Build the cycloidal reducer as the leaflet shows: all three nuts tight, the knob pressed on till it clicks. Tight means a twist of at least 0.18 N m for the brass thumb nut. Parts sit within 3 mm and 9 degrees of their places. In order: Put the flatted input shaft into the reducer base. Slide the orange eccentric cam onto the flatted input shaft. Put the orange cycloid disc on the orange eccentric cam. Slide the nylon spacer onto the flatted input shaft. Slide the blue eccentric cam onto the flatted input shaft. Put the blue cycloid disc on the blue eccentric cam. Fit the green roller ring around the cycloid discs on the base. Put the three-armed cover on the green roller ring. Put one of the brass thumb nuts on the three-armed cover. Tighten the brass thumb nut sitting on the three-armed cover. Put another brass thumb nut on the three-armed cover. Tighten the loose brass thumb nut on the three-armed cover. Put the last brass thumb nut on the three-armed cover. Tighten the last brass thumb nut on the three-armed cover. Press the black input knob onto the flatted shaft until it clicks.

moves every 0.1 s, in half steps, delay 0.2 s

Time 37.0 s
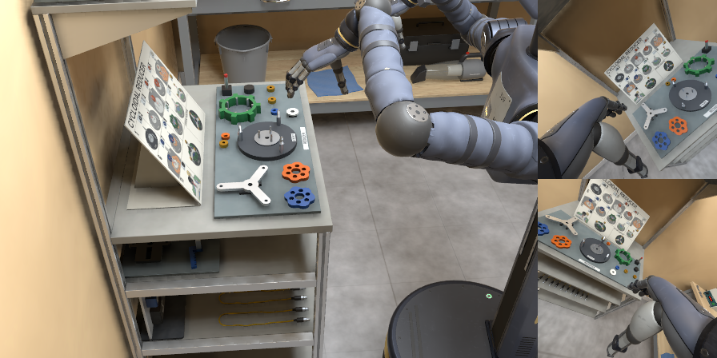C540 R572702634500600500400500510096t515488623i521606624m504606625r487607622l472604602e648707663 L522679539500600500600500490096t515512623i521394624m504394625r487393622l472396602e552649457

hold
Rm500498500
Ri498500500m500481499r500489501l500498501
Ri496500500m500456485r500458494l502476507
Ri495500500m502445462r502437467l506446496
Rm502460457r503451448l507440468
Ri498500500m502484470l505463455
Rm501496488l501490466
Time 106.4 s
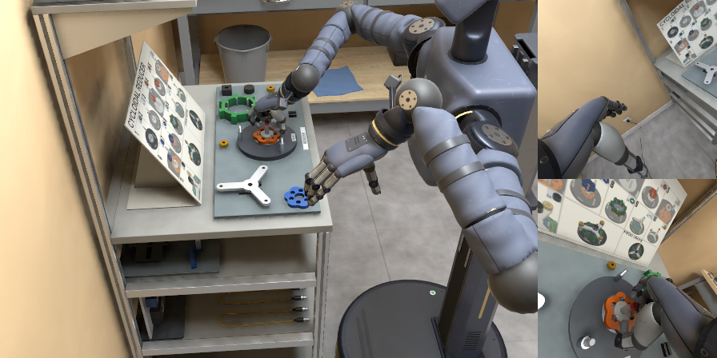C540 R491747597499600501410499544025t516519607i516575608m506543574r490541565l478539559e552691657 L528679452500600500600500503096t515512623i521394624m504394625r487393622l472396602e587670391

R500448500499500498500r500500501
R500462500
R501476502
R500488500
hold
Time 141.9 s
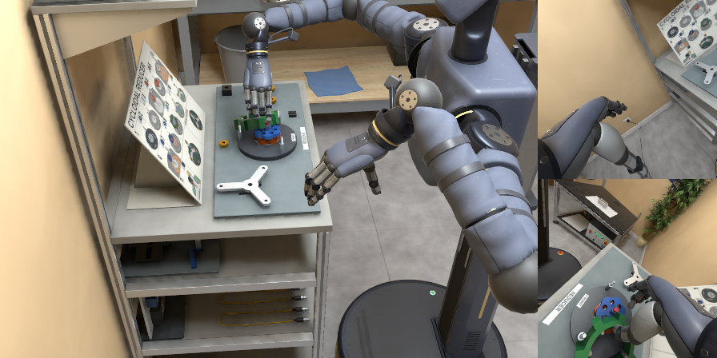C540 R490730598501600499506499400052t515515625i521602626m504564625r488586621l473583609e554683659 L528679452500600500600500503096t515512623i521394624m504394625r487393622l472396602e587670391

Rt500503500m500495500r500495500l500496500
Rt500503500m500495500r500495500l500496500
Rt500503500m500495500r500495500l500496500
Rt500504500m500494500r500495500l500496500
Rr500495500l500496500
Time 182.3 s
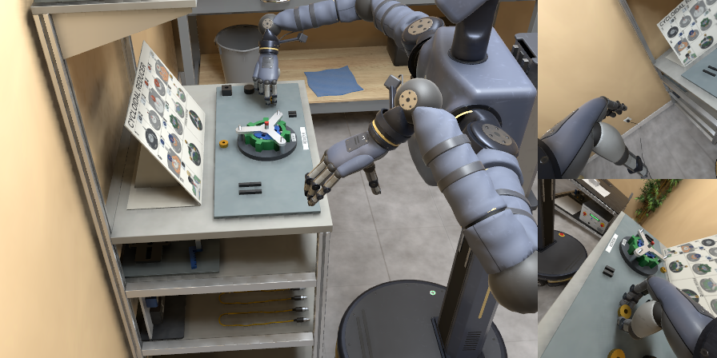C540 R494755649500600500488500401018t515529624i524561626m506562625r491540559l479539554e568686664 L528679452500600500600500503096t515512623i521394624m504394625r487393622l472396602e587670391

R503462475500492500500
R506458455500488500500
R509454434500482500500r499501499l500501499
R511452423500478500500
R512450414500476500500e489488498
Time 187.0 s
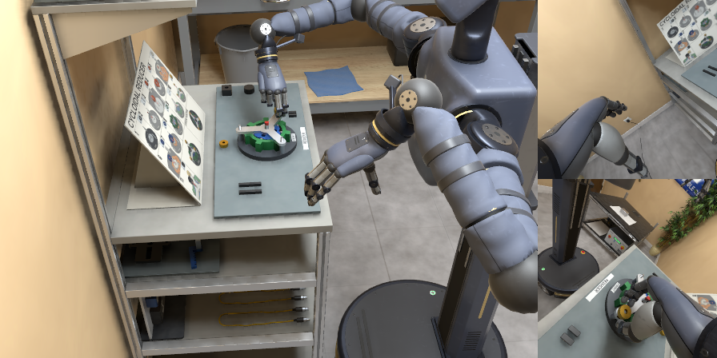C540 R499741612502600500523500403031t515524624i524570626m506569625r490541560l478540554e562685662 L528679452500600500600500503096t515512623i521394624m504394625r487393622l472396602e587670391

Rr500500502l500500502
Rr500500502
hold
Rl500500501
Rr500500501
R502494493501500502500
R505490485499500503500l501499501
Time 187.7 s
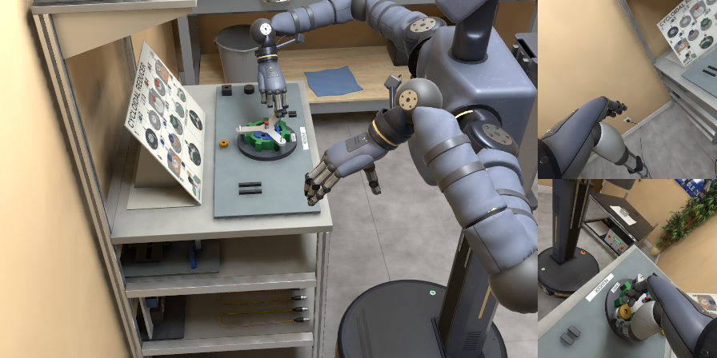C540 R499741612502600500523500403030t515524624i523570626m506570625r490541565l478540559e562685662 L528679452500600500600500503096t515512623i521394624m504394625r487393622l472396602e587670391

R512492487499500503500
R518496491
R520498490t502505499
R518498485t503507499
R513498478t503509499
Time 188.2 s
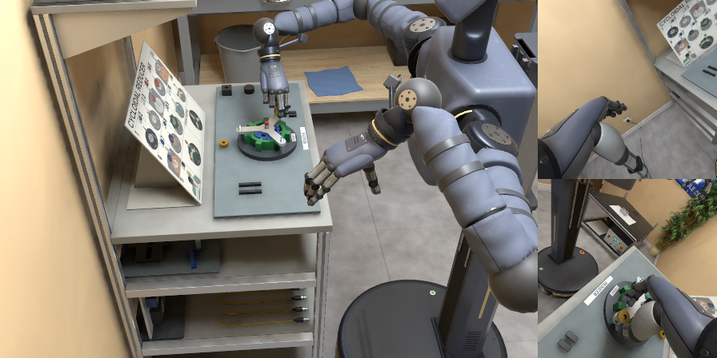C540 R501740610500600500523500403036t513519625i523570626m506570625r490541566l479539560e564684663 L528679452500600500600500503096t515512623i521394624m504394625r487393622l472396602e587670391

R505500474t501511499
R497500475t499511498
R488500479t497510498
R479498484t494507499e477498492
R475498490t492505499
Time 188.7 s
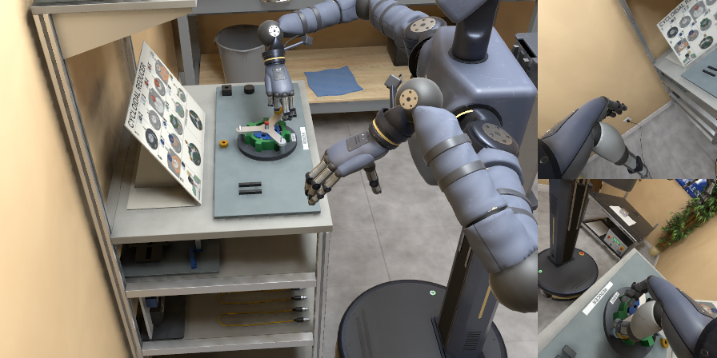C540 R503740605501600500522500403028t522526624i523570626m506570625r490541566l479539560e563685663 L528679452500600500600500503096t515512623i521394624m504394625r487393622l472396602e587670391

R474498499t491500500
R479502508t495496500
R484500515t496493501
R490500519t498492502
R500500522t500491502
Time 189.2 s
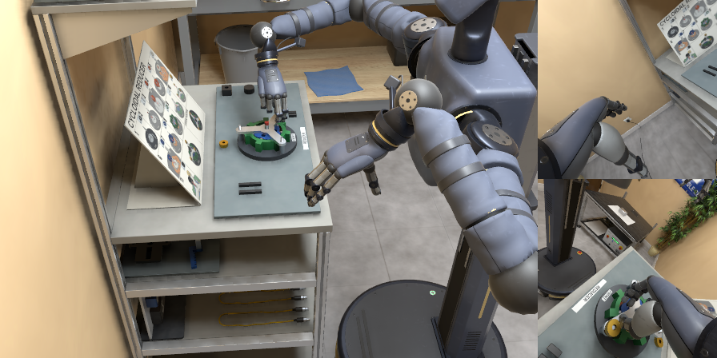C540 R498739605500600500523500403022t512532622i523570626m506570625r490541566l479539560e559685661 L528679452500600500600500503096t515512623i521394624m504394625r487393622l472396602e587670391

R507502523t502491502
R512502519t504492501
R518504514t507493501
R523504508t508496501
R524502501t509499501
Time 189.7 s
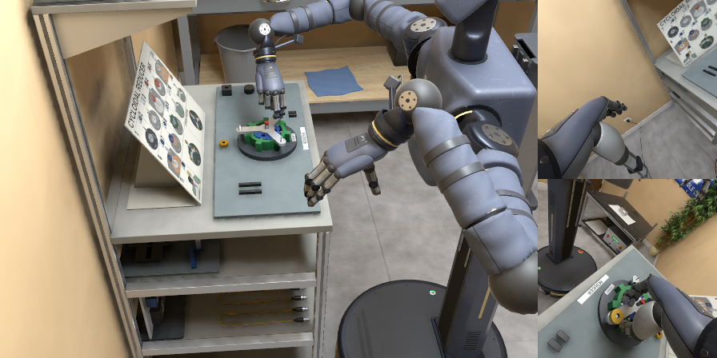C540 R498739610500600500523500403032t509523624i523570626m506570625r490541566l479539560e562684662 L528679452500600500600500503096t515512623i521394624m504394625r487393622l472396602e587670391

R522500491t506502500
R516500485t504504500
R510500481t501505500
R503500480t499505500
R494500479t498506499
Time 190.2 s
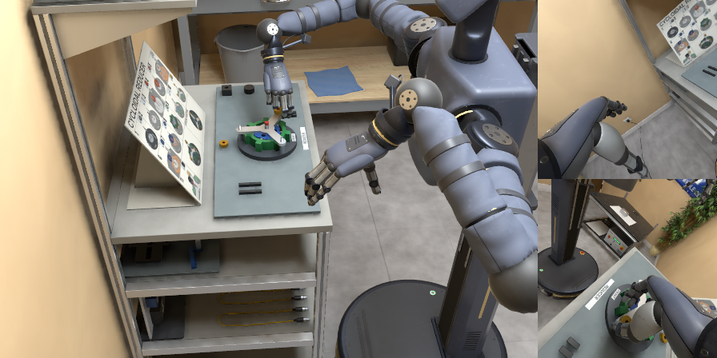C540 R504740608500600500523500403035t519520625i523570626m506570625r490541566l479539560e565684664 L528679452500600500600500503096t515512623i521394624m504394625r487393622l472396602e587670391

R488500481t496505499
R482500486t494505499
R477498490t491506499
R473498497t490504499
R472500506t488500500
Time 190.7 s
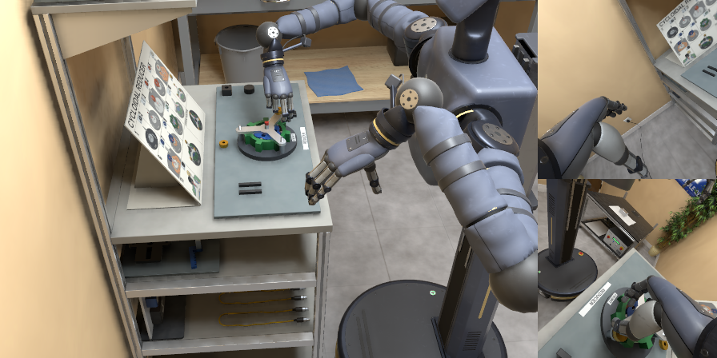C540 R502740604501600500522500402027t525528624i523570626m506570625r490541566l479539560e561685662 L529679452500600500600500503096t515512623i521394624m504394625r487393622l472396602e587670391

R479502517t489495500
R485502523t490491501
R496500527t493488502
R503500525t498490502
R512500519t502492502
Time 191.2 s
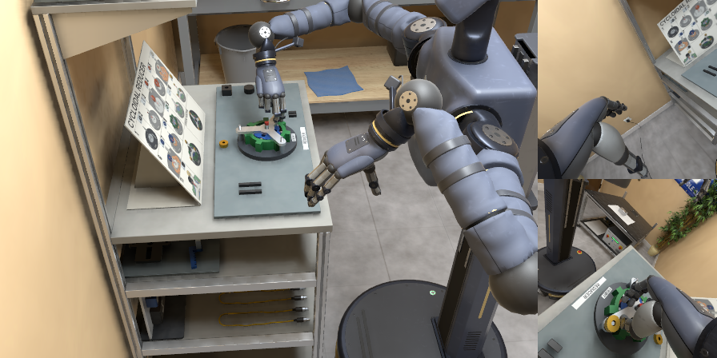C540 R497740607500600500523500403026t508528623i523570626m506570625r490541566l479539560e559685661 L528679452500600500600500503096t515512623i521394624m504394625r487393622l472396602e587670391

R518500512t504495501
R519500505t505498500
R521500498t506501500
R519500493t506503500
R517500487t505506500
